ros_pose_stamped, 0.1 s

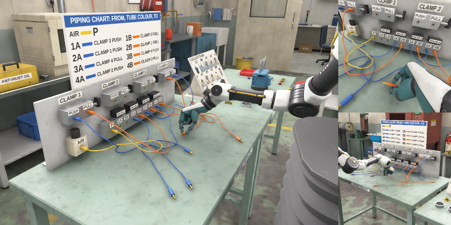R 512 -412 29, 12 46 -88, 97 -25 0, 1, tips 16 35 124, 16 58 125, 7 45 66, -10 42 58, -21 41 53. Base. Camera 268 563 528, 29 -88 -38, -95 -31 1
pose: {position: {x: 0.5119, y: -0.4123, z: 0.0293}, orientation: {x: -0.766, y: -0.594, z: -0.195, w: 0.148}}
gripper: {position: 0.0012}
thumb: {thumb_x: 0.0161, thumb_y: 0.0351, thumb_z: 0.1237}
index: {index_x: 0.0158, index_y: 0.0579, index_z: 0.1251}
middle: {middle_x: 0.0069, middle_y: 0.0446, middle_z: 0.0661}
ring: {ring_x: -0.0098, ring_y: 0.0419, ring_z: 0.0585}
little: {little_x: -0.0212, little_y: 0.0410, little_z: 0.0530}
base: {forward: 0.0000, left: 0.0000, turn_left: 0.000}

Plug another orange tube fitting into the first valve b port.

pose: {position: {x: 0.5075, y: -0.3976, z: 0.0325}, orientation: {x: -0.731, y: -0.636, z: -0.187, w: 0.160}}
gripper: {position: 0.0000}
thumb: {thumb_x: 0.0162, thumb_y: 0.0386, thumb_z: 0.1227}
index: {index_x: 0.0162, index_y: 0.0541, index_z: 0.1240}
middle: {middle_x: 0.0068, middle_y: 0.0446, middle_z: 0.0662}
ring: {ring_x: -0.0098, ring_y: 0.0428, ring_z: 0.0576}
little: {little_x: -0.0209, little_y: 0.0410, little_z: 0.0531}
base: {forward: 0.0000, left: 0.0002, turn_left: 0.000}
